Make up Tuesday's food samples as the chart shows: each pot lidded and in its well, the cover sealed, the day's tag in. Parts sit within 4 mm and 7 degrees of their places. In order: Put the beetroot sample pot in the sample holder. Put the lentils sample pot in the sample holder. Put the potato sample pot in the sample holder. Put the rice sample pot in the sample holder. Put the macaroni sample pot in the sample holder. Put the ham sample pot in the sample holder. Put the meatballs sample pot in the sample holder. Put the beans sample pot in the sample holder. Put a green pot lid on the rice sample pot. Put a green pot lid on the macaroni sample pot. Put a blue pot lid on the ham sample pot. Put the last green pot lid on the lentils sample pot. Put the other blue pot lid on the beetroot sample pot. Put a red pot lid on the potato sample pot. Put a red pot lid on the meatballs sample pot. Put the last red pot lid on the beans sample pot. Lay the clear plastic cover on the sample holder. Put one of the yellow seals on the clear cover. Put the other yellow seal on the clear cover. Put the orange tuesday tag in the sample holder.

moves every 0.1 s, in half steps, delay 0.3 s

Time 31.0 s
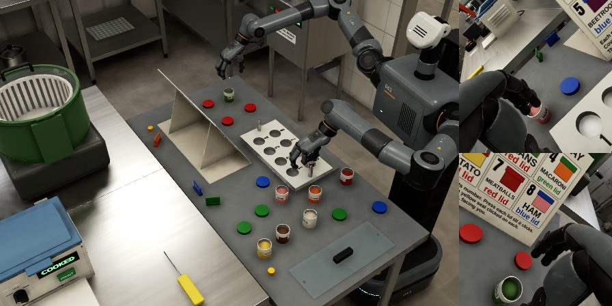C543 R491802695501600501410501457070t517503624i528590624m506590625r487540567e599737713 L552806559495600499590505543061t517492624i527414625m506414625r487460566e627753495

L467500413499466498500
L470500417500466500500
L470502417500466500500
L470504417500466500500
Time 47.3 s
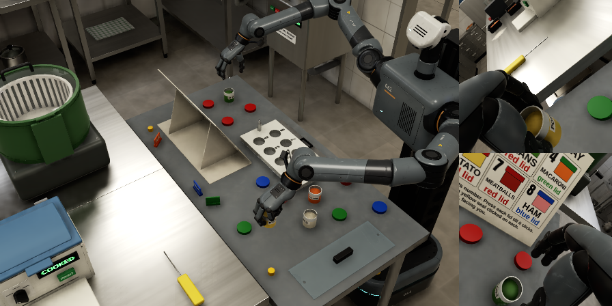C543 R491802695501600501410501457070t517503624i528590624m506590625r487540567e599737713 L520803501498600499585502552038t516480624i526426625m506426625r486457556e629750494

L527500582500514500500
L528500584500514500500
L528500586502514499500
L528498586500516500500
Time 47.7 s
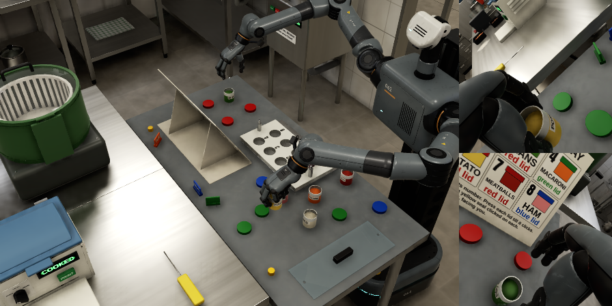C543 R491802695501600501410501457070t517503624i528590624m506590625r487540567e599737713 L526803519498600500590502543038t516480624i526426625m506426625r486457556e631748493

L526498586499516498500
L529498588499514498500
L531498589500514500500
L530498585500516500500
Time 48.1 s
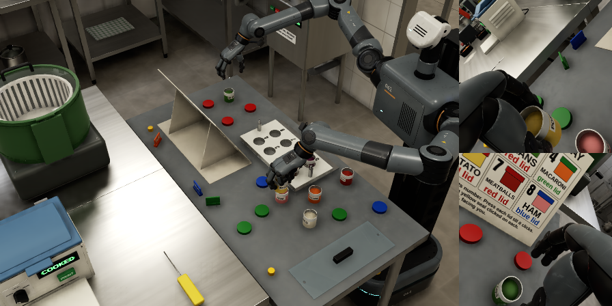C543 R491802695501600501410501457070t517503624i528590624m506590625r487540567e599737713 L532803537497600500595503532038t516480624i526426625m506426625r486457556e630746494

L530500585502516499500
L530502583502514499500
L530500583500514500500
L528500586500516500500
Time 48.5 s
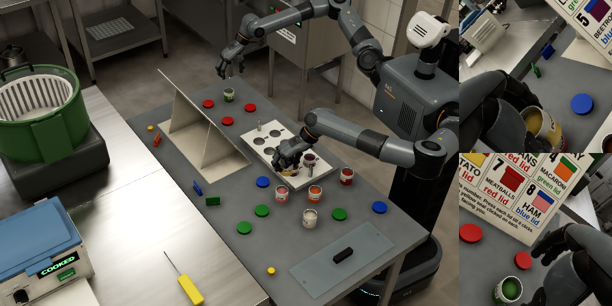C543 R491802695501600501410501457070t517503624i528590624m506590625r487540567e599737713 L538803556498600499598502522038t516480624i526426625m506426625r486457556e626744498

L526500586500516500500
L526500586500514500500
L526502586500514500500
L527514582500514500500
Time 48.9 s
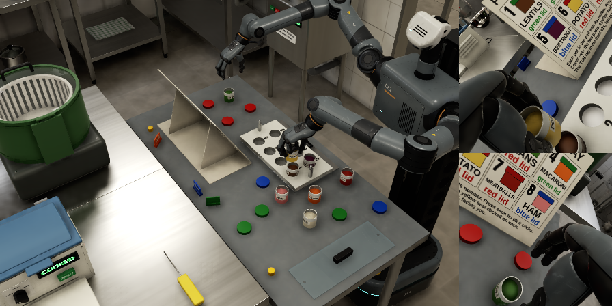C543 R491802695501600501410501457070t517503624i528590624m506590625r487540567e599737713 L544803574498600500599502511038t516480624i526426625m506426625r486457556e621743503

L525528572500514500500
L518544547
L509556520502504499500
L503552503
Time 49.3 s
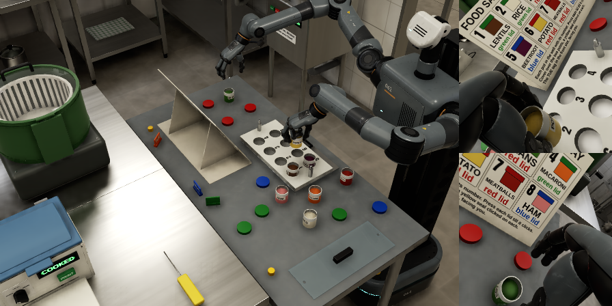C543 R492802695501600501410501457070t517503624i528590624m506590625r487540567e599737713 L550805593498600500600502500038t516480624i526426625m506426625r486457556e614743512

L502540499
L500526500
L500516500
L500510500
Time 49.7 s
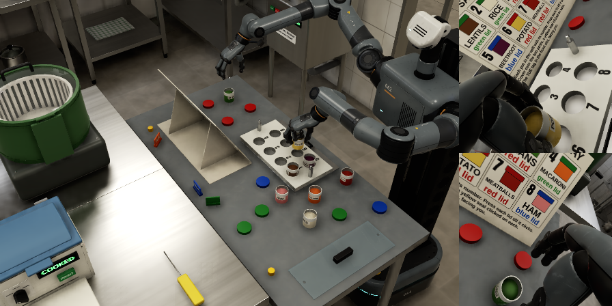C543 R491802695501600501410501457070t517503624i528590624m506590625r487540567e599737713 L553815599498600500600502496038t516480624i526426625m506426625r486457556e610747515

L502506499
hold
L500500500
hold
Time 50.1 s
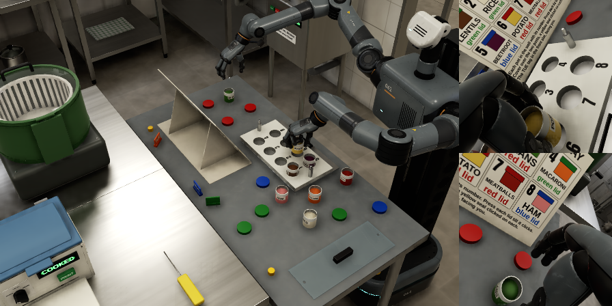C543 R491802695501600501410501457070t517503624i528590624m506590625r487540567e599737713 L553819599498600501600502496038t516480624i526426625m506426625r486457556e609749516

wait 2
L501502498
L501506498
L501510498
L500510500
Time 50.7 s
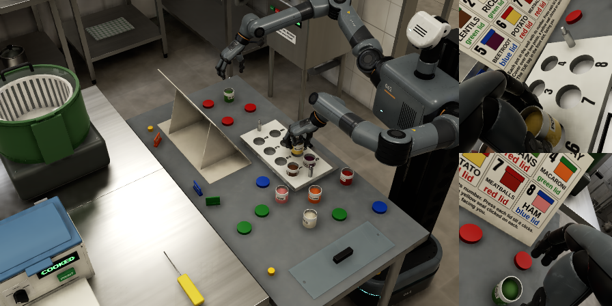C543 R491802695501600501410501457070t517503624i528590624m506590625r487540567e599737713 L553820599498600501600502496038t516480624i526426625m506426625r486457556e609749516

L501512502
L501512502
L502512499
L501510498
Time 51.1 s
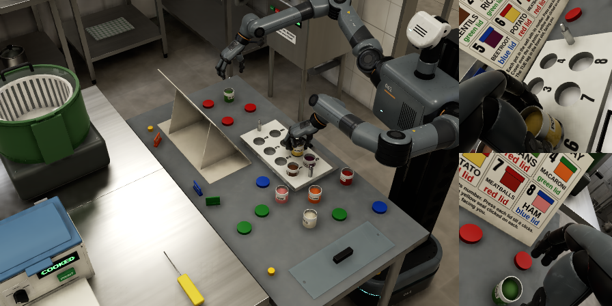C543 R491802695501600501410501457070t517503624i528590624m506590625r487540567e599737713 L553822599498600501600502496038t516480624i526426625m506426625r486457556e609750516

L502508499
L500508500
L500508500
L500506500
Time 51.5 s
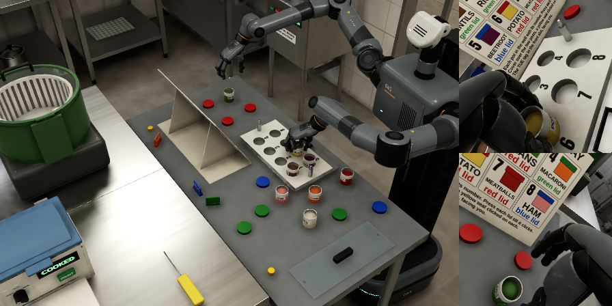C543 R491802695501600501410501457070t517503624i528590624m506590625r487540567e599737713 L553824599498600501600502496038t516480624i526426625m506426625r486457556e609751516

L500504500
L499504498
hold
hold
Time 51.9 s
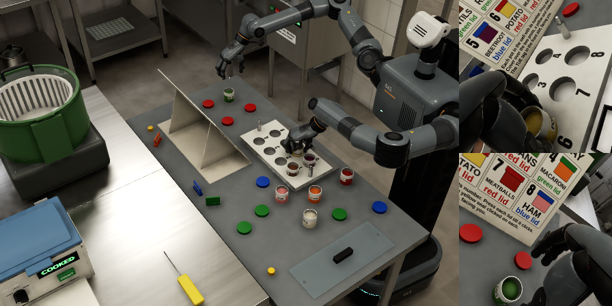C543 R491802695501600501410501457070t517503624i528590624m506590625r487540567e599737713 L553826599498600501600502496038t516480624i526426625m506426625r486457556e608752516

L500500500
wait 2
Lt501493499i500503499m500504499
Lt500501500i500501500m500501500
Li500499500m500499500
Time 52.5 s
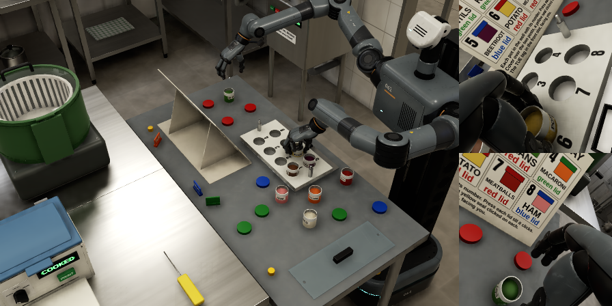C543 R492802695501600501410501457070t517503624i528590624m506590625r487540567e599737713 L553827599498600501600502496038t517481624i526426625m506426625r486457556e608753516

Lt500501500i500498500m500498500
Lt500501500i500497500m500497500
Lt500502500i500497500m500497500
Lt500507500i501494500m500494500r500501504
Lr500503506
Lt500504500r500502507
Li500499500r500501506
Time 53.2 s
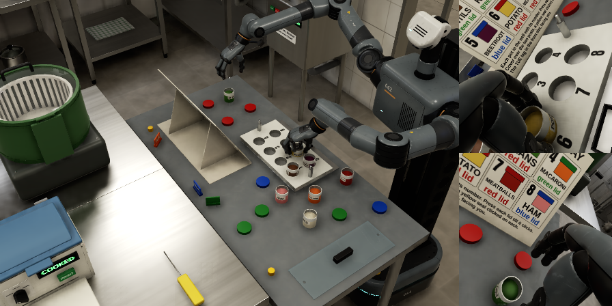C543 R492802695501600501410501457070t517503624i528590624m506590625r487540567e599737713 L553827599498600501600502496044t516483624i526422625m506422625r486457556e608753516

L500488500r500500504
L499466498r500500503
L499444498
L501428498
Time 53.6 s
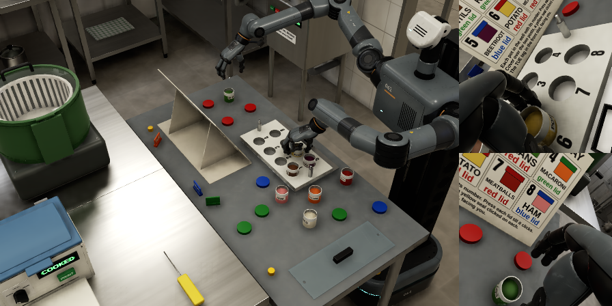C543 R492802695501600501410501457070t517503624i528590624m506590625r487540567e599737713 L553827599498600501600502496054t516489624i527418625m506418625r487459564e608753516

L503424487498498501500
L503428464498496501500
L503448439500494500500t501504500i500496500m500496500
L504478418499492498500
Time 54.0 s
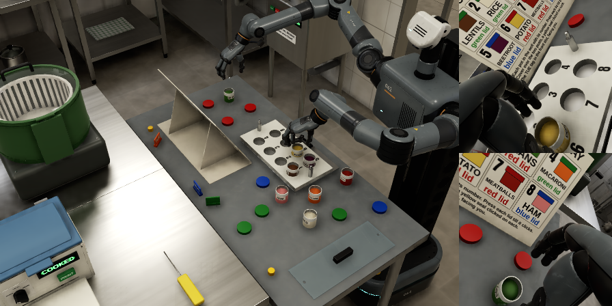C543 R491802695501600501410501457070t517503624i528590624m506590625r487540567e599737713 L553814598498600501600502496054t516489624i527418625m506418625r487459566e610747515

L506498410501492498500
L506504410502492499500
L506504410500490500500
L504504410498490499500
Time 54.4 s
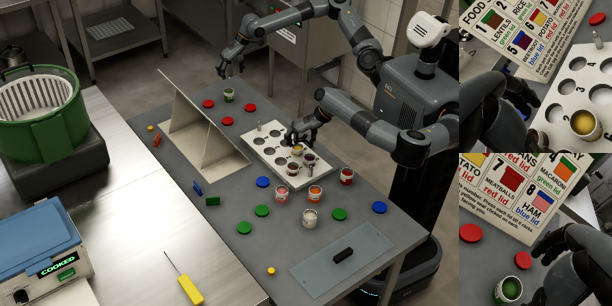C543 R492802695501600500410501457070t517503624i528590624m506590625r487540567e599737713 L553805584498600500600502501060t517491624i527415625m506415625r487459566e618742507

L504502410499490498500
L503500408500490500500
L501500407500490500500
L499502407500492500500
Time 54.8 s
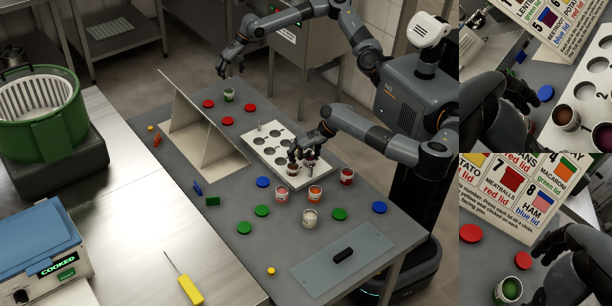C543 R492802695501600500410501457070t517503624i528590624m506590625r487540567e599737713 L554806565498600500600502508061t517492624i527414625m506414625r487459566e630744495

L501502407500492500500
L505502406500490500500
L507502405499490498500e554496484
L505502406499490498500
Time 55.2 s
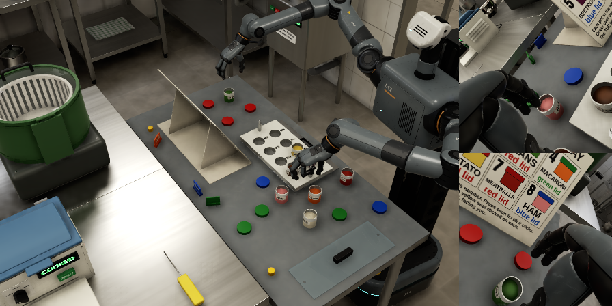C543 R492802695501600500410501457070t517503624i528590624m506590625r487540567e599737713 L554807545498600500599502514061t517492624i527414625m506414625r487459566e643745488

L501516417500492500500
L501544434500494500500
L500562459500496500500
L500568484
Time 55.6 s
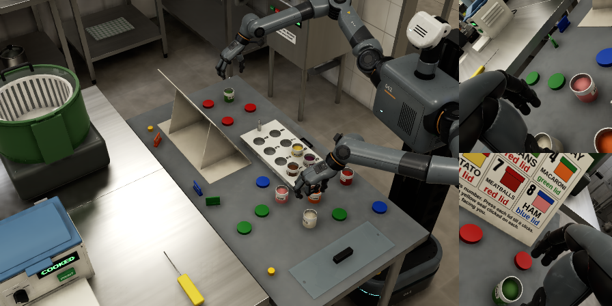C543 R492802695501600500410501457070t517503624i528590624m506590625r487540567e599737713 L555807525498600500598502522061t517492624i527414625m506414625r487459566e654745484

L500562500
L501550502
L501536502
L498524501
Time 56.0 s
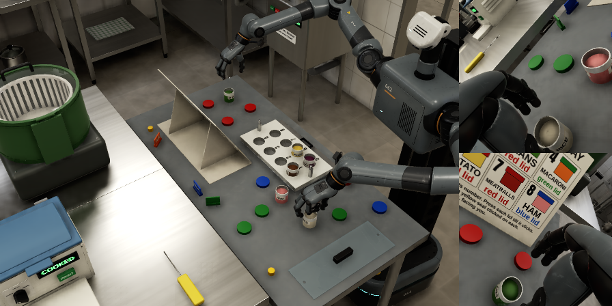C543 R491802695501600501410501457070t517503624i528590624m506590625r487540567e599737713 L555820517499600501597501524061t517492624i527414625m506414625r487459566e657749482

L498518501
L500512500
L502506499
L502502499
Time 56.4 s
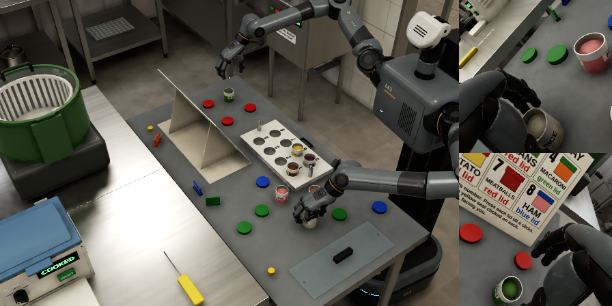C543 R492802695501600501410501457070t517503624i528590624m506590625r487540567e599737713 L555827518498600500597501524061t517492624i527414625m506414625r487459566e655752482

hold
hold
L500502500t500497500i500503500m500503500
L500504500t500491500i499508500m500508500
Lt500488500i499512500m500512500
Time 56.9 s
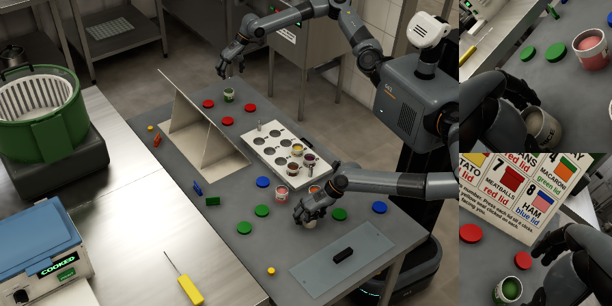C543 R492802695501600501410501457070t517503624i528590624m506590625r487540567e599737713 L555829518498600500597501524061t517492624i527414625m506414625r487459566e655753482

Lt500489500i499511500m500511500
Lt500497500i500502500m500502500
Lt501488498i500505499m500505498r500500498
Lt502476494i499511498m500510496r500500497
